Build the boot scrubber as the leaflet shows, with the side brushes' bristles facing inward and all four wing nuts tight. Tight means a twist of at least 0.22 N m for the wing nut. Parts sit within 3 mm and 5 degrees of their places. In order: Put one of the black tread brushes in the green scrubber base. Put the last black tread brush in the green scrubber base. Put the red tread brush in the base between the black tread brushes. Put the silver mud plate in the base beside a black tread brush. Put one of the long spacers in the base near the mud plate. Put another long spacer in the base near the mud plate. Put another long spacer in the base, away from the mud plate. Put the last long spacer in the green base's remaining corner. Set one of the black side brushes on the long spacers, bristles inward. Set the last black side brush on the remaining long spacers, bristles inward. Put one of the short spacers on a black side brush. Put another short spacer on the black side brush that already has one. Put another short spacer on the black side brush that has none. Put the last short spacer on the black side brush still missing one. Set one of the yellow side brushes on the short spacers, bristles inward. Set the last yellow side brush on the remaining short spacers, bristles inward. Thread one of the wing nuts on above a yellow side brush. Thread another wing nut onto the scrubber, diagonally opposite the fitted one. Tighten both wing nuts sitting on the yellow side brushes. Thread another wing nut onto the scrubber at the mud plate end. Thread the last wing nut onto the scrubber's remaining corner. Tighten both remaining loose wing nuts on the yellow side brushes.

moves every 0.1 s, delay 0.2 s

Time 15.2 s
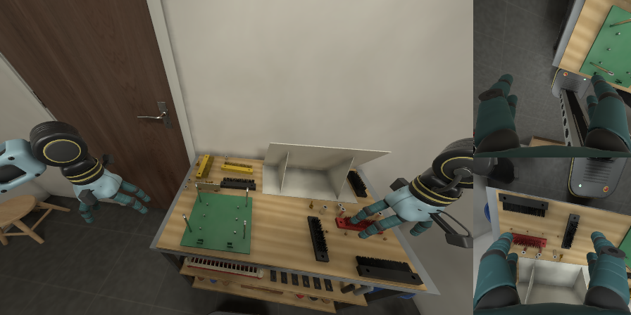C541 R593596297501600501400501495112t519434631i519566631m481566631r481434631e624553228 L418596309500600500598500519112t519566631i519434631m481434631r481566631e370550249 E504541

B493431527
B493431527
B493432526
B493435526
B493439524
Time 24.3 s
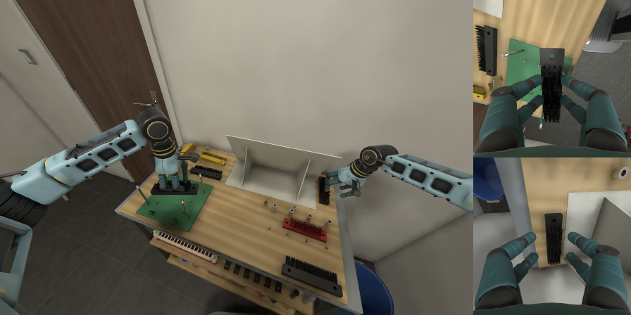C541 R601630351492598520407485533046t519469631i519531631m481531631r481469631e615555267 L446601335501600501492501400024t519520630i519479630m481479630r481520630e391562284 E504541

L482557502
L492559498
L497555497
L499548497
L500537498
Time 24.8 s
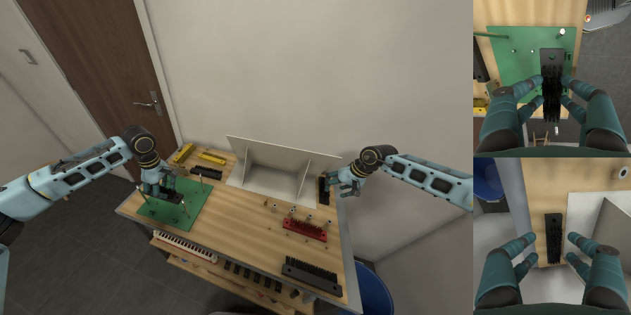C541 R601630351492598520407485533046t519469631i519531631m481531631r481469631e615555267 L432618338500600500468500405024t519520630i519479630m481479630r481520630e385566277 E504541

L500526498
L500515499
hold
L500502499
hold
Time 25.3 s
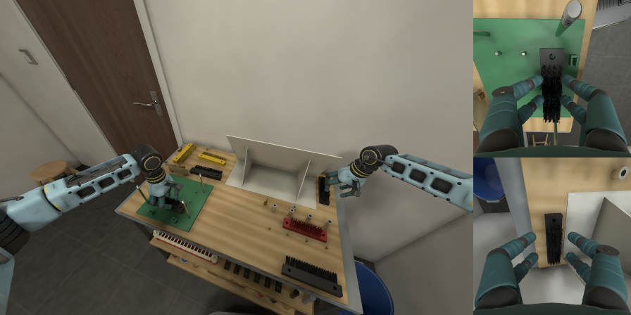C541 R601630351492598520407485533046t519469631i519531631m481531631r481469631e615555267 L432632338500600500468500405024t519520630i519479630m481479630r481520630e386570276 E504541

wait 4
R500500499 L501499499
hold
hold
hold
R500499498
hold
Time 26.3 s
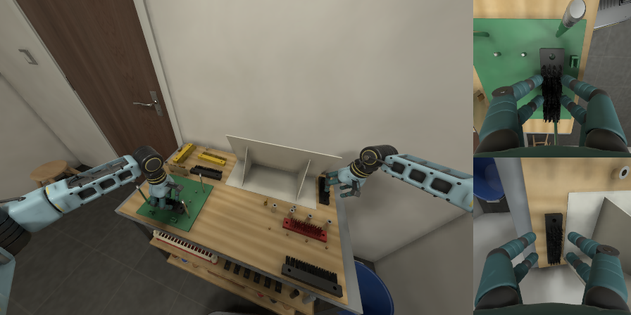C541 R601630351492598520407485533046t519469631i519531631m481531631r481469631e615555267 L432633338500600500468500405024t519520630i519479630m481479630r481520630e386570277 E504541

hold
R499504503502500501500
R497510507504500502500
R495517511507499503500
R494521513508499503500
R496523510507499503500
R497522506
R499518502
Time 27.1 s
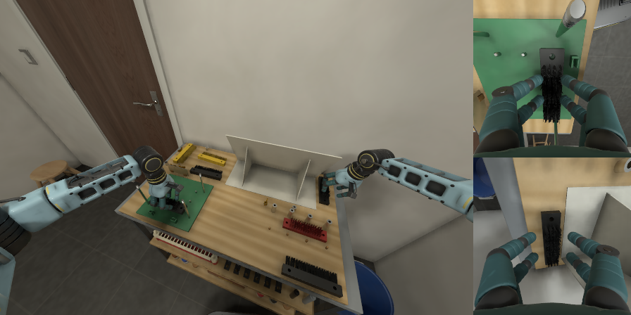C541 R600634354490596525407482532046t519469631i519531631m481531631r481469631e614557268 L432633338500600500468500405024t519520630i519479630m481479630r481520630e386570277 E504541

R499513500
hold
hold
hold
hold
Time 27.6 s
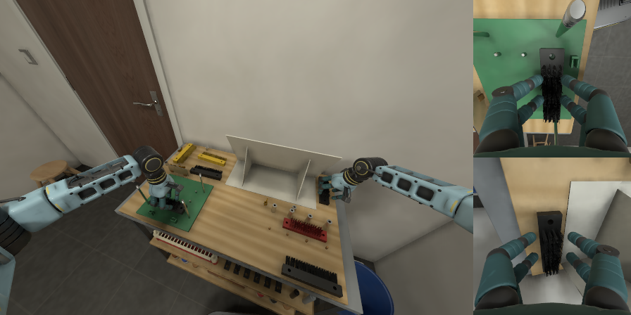C541 R599641356488595529407479531046t519469631i519531631m481531631r481469631e613561269 L432633338500600500468500405024t519520630i519479630m481479630r481520630e386570277 E504541

Rt500506500i500494500m500494500r500506500
Rt500502500i500498500m500498500r500502500
Rt500506499i500491499m500491499r500509499
Rt500505500i500495500m500495500r500505500
hold
Rt500504500i500496500m500496500r500504500
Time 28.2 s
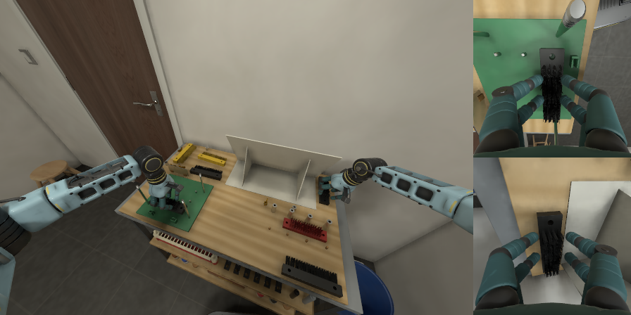C541 R599641356488595529407479531039t519472631i519527631m481527631r481473631e613561269 L432633338500600500468500405024t519520630i519479630m481479630r481520630e386570277 E504541

Rt500505500i500496500m500496500r500504500
Rt500501500i500498500m500498500r500502500
Rt500505499i500491498m500492498r500508498
Rt500510497i500483495m500484495r500515495
R500499499t500512495i500480492m500481493r500518493
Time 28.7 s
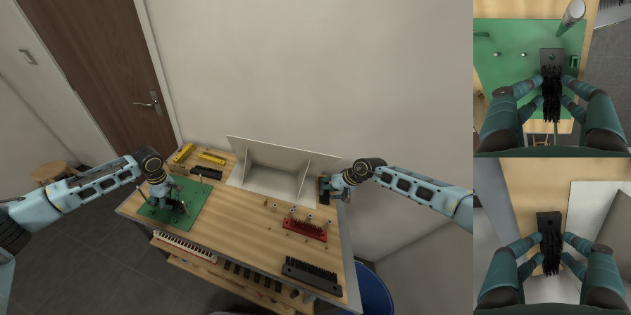C541 R599641356488595529407479531029t519478631i519523631m481522631r481479631e613561269 L432633338500600500468500405024t519520630i519479630m481479630r481520630e386570277 E504541

R501493499i500481493m500484494
R502486496t500511496i500480492m500491497
R506471483500497500500
R509457467500493500500
R507446449500488500500
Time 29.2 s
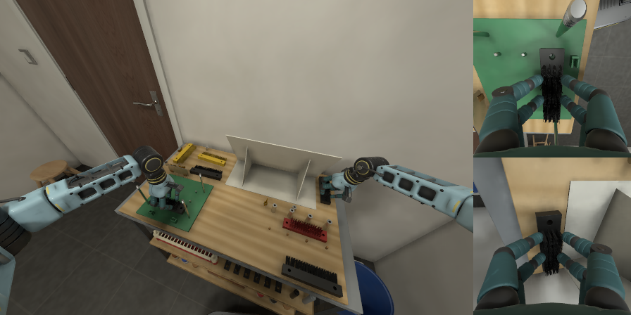C541 R599639355488595529407479531025t519480630i519522631m481516629r481481630e613560268 L432633338500600500468500405024t519520630i519479630m481479630r481520630e386570276 E504541

R501441437500481501500
R496442431499470501500
R491445429499458500500
R488451429499445500500
R486455429499436500500
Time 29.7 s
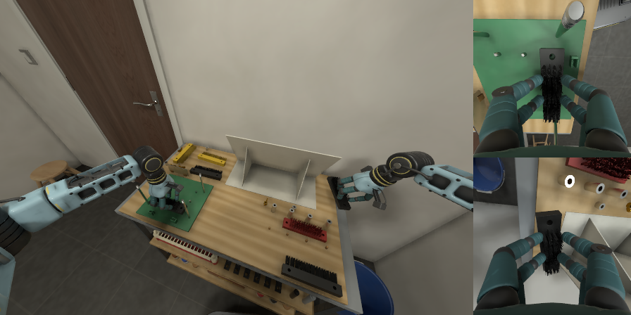C541 R601619336482595526403479509025t519480630i519522631m481516629r481482630e623554250 L432632338500600500468500405024t519520630i519479630m481479630r481520630e386570277 E504541

R484459431499430500500
R484461434499429500500
R485466441499434501500
R488472450498442501500
R491479462498455501500
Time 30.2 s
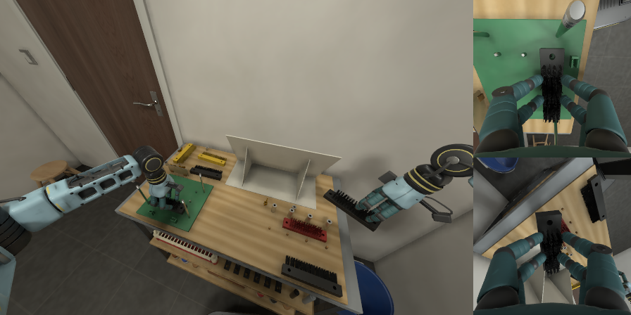C541 R595603310470595505427480435025t519480630i519522631m481516629r481482630e626553233 L432633338500600500468500405024t519520630i519479630m481479630r481520630e386571277 E504541

R494486473499468501500
R497491483499481501500
hold
hold
R499499498r500514495
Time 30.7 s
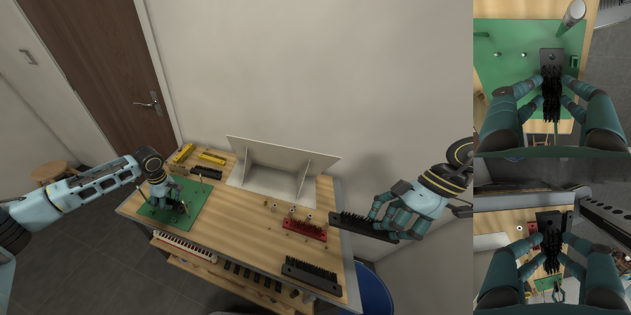C541 R592596298471595489468479408025t519480630i519522631m481516629r481482630e626552230 L432633338500600500468500405024t519520630i519479630m481479630r481520630e386571277 E504541

hold
hold
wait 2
L499501499
L499503500499501500500
L498504502
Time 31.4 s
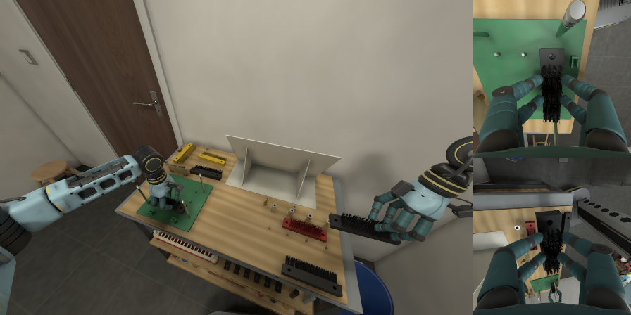C541 R592596297471595488469479407025t519480630i519522631m481516629r481482630e626552230 L432633338500600500468500405024t519520630i519479630m481479630r481520630e386570277 E504541

L498505503
L499506502500501500500
L500507501
L500507500
Rt500510497i500479491m500491497 L500507500
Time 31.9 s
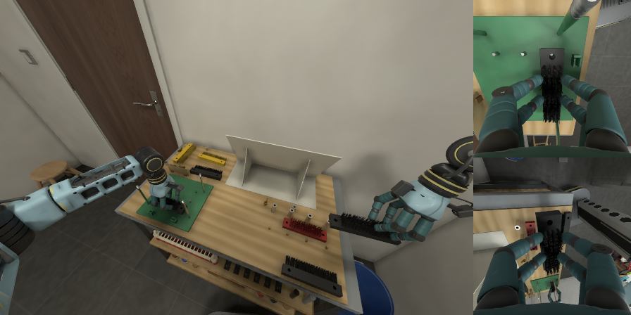C541 R592596297471595488469479407025t519480630i519522631m481516629r481482630e626552230 L432634339500600499467499406024t519520630i519479630m481479630r481520630e387571278 E504541

L500507500
L500508500
L500509500t500490497
hold
L500503499
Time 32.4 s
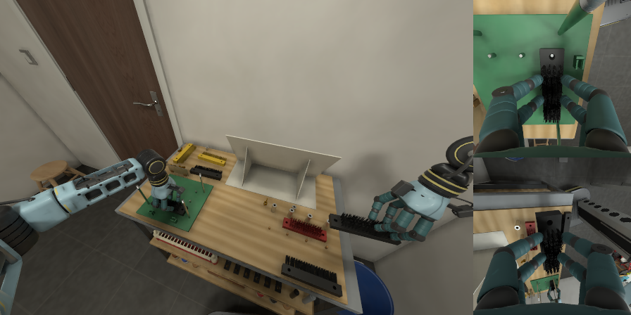C541 R592596297471595488469479407025t518480630i519522631m481516629r481482630e626552230 L432638339500600499466499406024t519520630i519479630m481479630r481520630e387572278 E504541

hold
hold
Lt500491498i500516494m500515495r500485495
Lt500496499i500507498m500506498r500493498
Lt500501500i500499500m500499500r500501500
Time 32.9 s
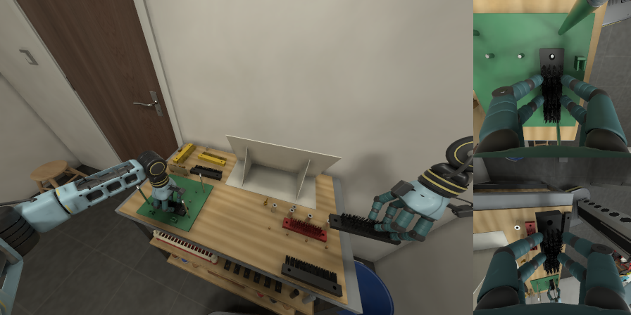C541 R592596298471595488469479407025t518480630i519522631m481516629r481482630e626552231 L432639339500600500466500406024t519520630i519479630m481480630r481520630e388573278 E504541

Lt500503500i500497500m500497500r500503500
Li500497500m500497500
hold
Lm500499500
hold
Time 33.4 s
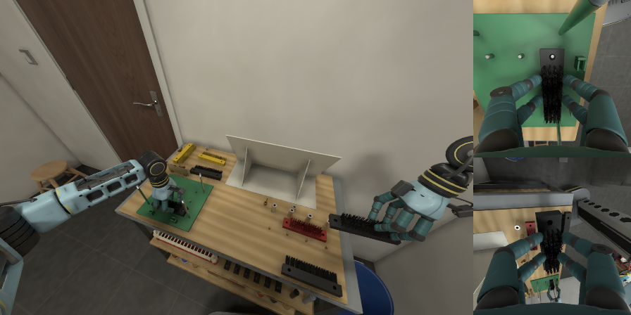C541 R592596297471595488469478407025t518480630i519522631m481516629r481482630e626552230 L432639339500600500466500406031t519523631i519476631m481477630r481524631e388573278 E504541

L499499498
hold
L499498499t500501500m500499500r500501500
L499491499t500502500i500499500
L498481497
L492464486500495500500m500499500r500501500
L485446471500489500500
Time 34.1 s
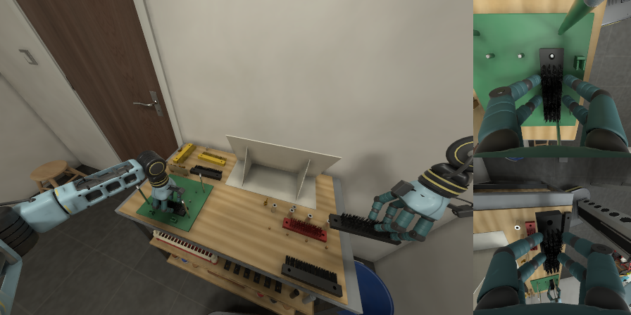C541 R592596297471595488469478407025t518480630i519522631m481516629r481482630e626552230 L432638339500600500466500406033t519525631i519475631m481476630r481524631e387573278 E504541

L478433456500484500500
L473427445500480500500
L471428440499479500500
L471431439499479500500
Ri500479491m500492498 L475443447498482500500
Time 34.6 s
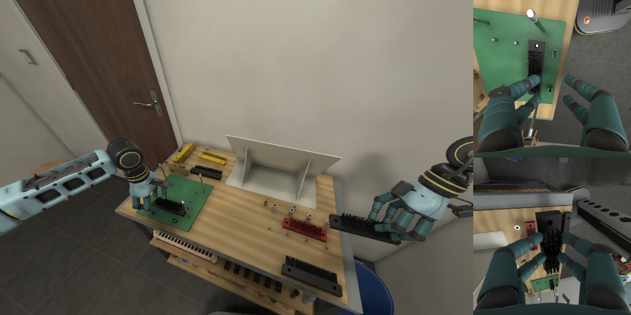C541 R592596297471595488469478407025t518480630i519522631m481516629r481482630e626552230 L426616326500600501482501402034t519525631i519475631m481475630r481525631e379564268 E504541

L480456459498486500500
L487473474498491500500
L493485486
hold
hold
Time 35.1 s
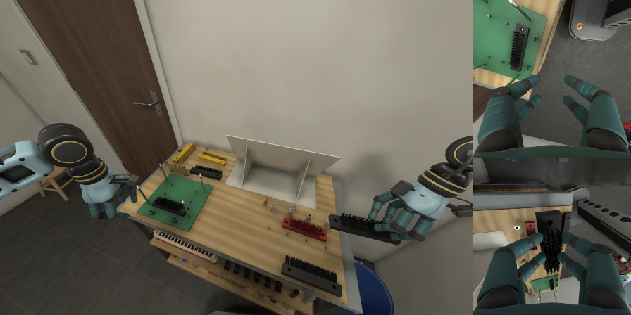C541 R592596298471595488469478407025t518480630i519522631m481516630r481482630e626552231 L418598310500600501502501400034t519525631i519475631m481475630r481525631e372552250 E504541

hold
hold
B500501499
B501507497
B502516494
B504527490
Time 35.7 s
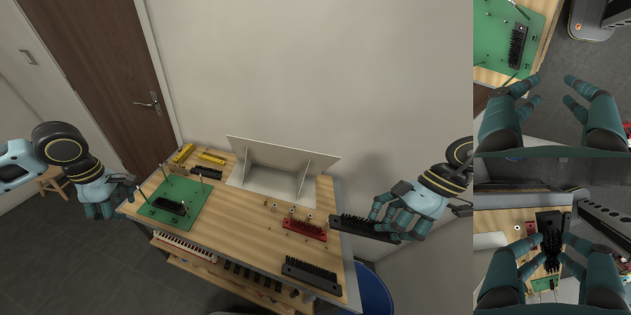C541 R592596298471595488469479407025t518480630i519522631m481516630r481482630e626552231 L417597309500600500503500400034t519525631i519475631m481475630r481525631e372551248 E504541

B505536487
B506544484
B507551481
B508558478
B509563476
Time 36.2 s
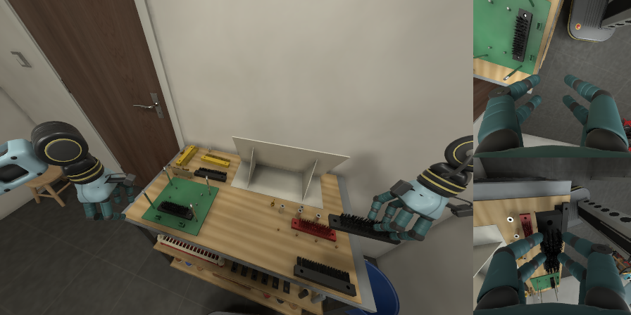C541 R591596298471595488470479407025t518480630i519522631m481516630r481482630e626552231 L417597309500600500503500400034t519525631i519475631m481475630r481525631e371551248 E504541

B510567474
B510569474
B510570474
B510569474
B510567474
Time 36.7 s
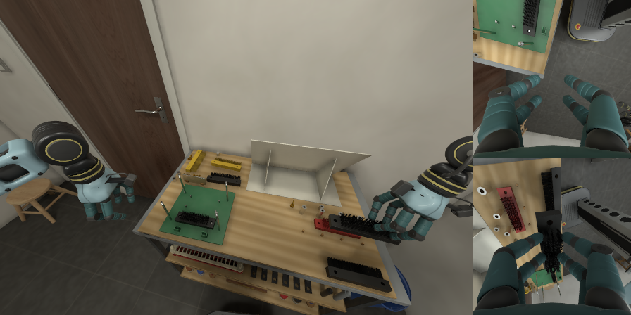C541 R592596298471595488469479407025t518480630i519522631m481516630r481482630e626552231 L417597309500600500503500400034t519525631i519475631m481475630r481525631e372551249 E504541

B510563476
B509558478
B508552480
B506545483
B505536486
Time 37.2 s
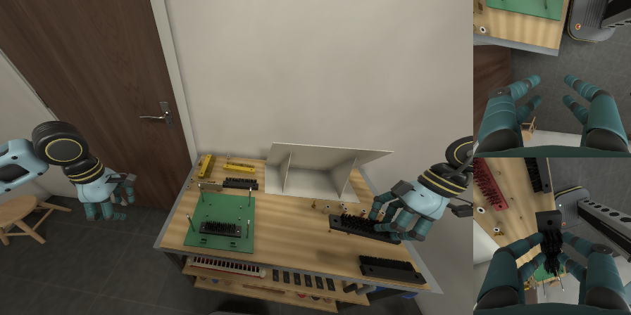C541 R592596298471595488469479407025t518480630i519522631m481516630r481482630e627552231 L417597309500600500503500400034t519525631i519475631m481475630r481525631e373551249 E504541

B503527489
B502518493
hold
hold
hold
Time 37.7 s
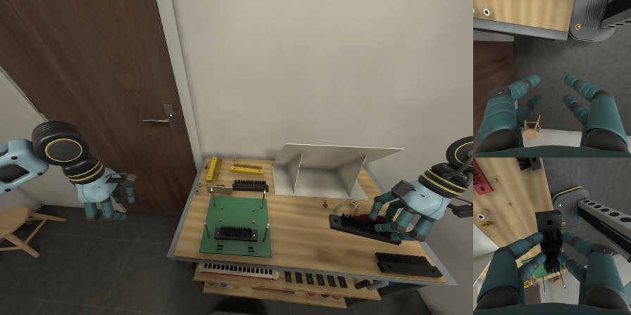C541 R592596297471595488469479407025t518480630i519522631m481516630r481482630e627552230 L418597309500600500503500400034t519525631i519475631m481475630r481525631e373551248 E504541

hold
hold
hold
R488499504500499500500
R476500511500498500500
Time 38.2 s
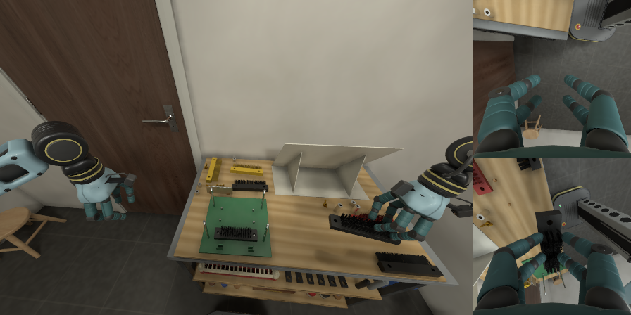C541 R592596298471595488469479407025t518480630i519522631m481516630r481482630e626552231 L417597309500600500503500400034t519525631i519475631m481475630r481525631e372551248 E504541

R454500522500496500500
R435500532500494500500
R421500538500493500500
R414500540500492500500
R411499540501492501500e465492580
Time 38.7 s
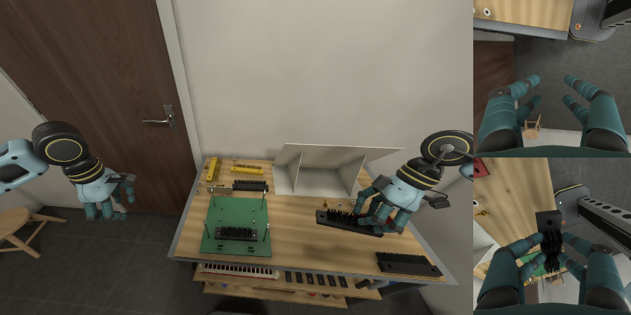C541 R581596303472595486472478406025t518480630i519522631m481516630r481482630e625552241 L417597309500600500503500400034t519525631i519475631m481475630r481525631e372551249 E504541

R411498540501492501500
R410497541501492501500
R410498542501492501500
R410500543501492501500
R411503542502492501500
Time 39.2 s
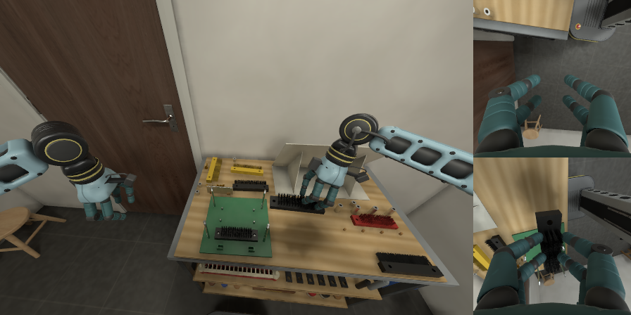C541 R549596319474595483483478404025t518480630i519522631m481516630r481482630e613549270 L417597309500600500503500400034t519525631i519475631m481475630r481525631e372551248 E504541

R418514539502493501500
R429527533502494501500
R450543524
R470555514502497501500
R487562506
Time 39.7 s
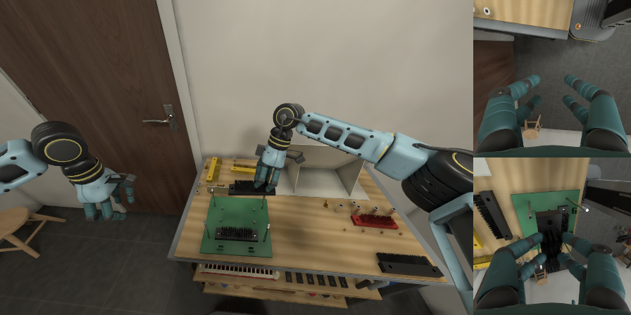C541 R517599335475595479493477403025t518480630i519522631m481516630r481482630e585550292 L417597309500600500503500400034t519525631i519475631m481475630r481525631e372551248 E504541

R496563500
R500558499
R501551499
R501538499
R500527499
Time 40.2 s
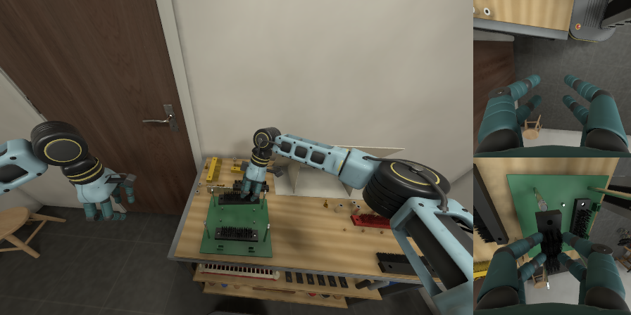C541 R509621338475595479496478403025t518480630i519522631m481516630r481483630e575560295 L417597309500600500503500400034t519525631i519475631m481475630r481525631e372551248 E504541

R500515499
hold
Rt500509498m499491497r499513495
hold
hold
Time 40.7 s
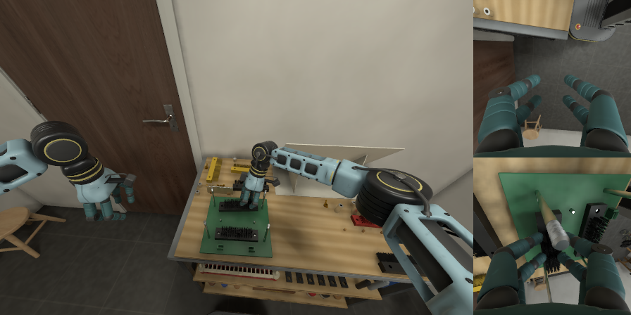C541 R508632338475595480496478402025t518480630i519521631m481516630r481483630e574565295 L417597309500600500503500400034t519525631i519475631m481475630r481525631e372551248 E504541

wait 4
R502499499
hold
hold
R502499499
hold
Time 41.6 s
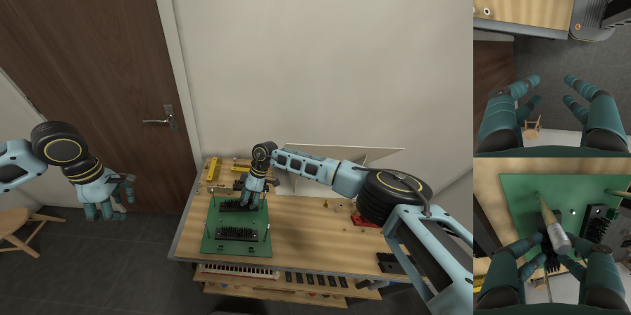C541 R509632339475595480496479402025t518480630i519521630m481516630r481482630e574565295 L417597309500600500503500400034t519525631i519475631m481475630r481525631e372551248 E504541

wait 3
R501501498500501500500
R501503498
R501505498
R500506498501501500500
R500507498
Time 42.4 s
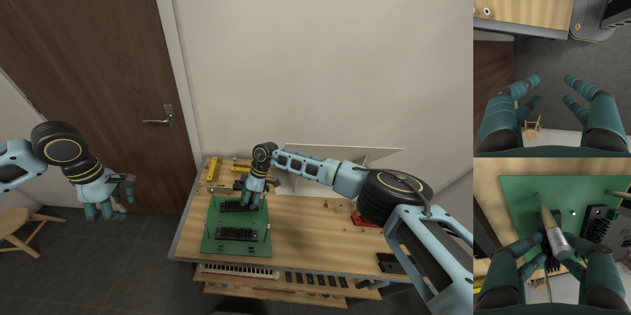C541 R509633338475595480495479402025t518480630i519521630m481516630r481482630e574565295 L417597309500600500503500400034t519525631i519475631m481475630r481525631e372551248 E504541

R501507498
R501508498500501500500
R501508499
R500509499
R501499499500500500500t501510497m499491498r499512496
